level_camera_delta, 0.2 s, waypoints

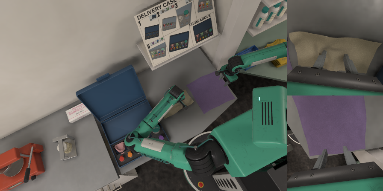R 352 1284 592, -13 99 -6, -43 0 90, 46. L 34 1346 474, -2 100 3, -90 0 -43, 50. Base. Camera 1365, -13 92 37, 99 14 0

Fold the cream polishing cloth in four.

R500500500501500500500 L480475491500500500503 B500500500
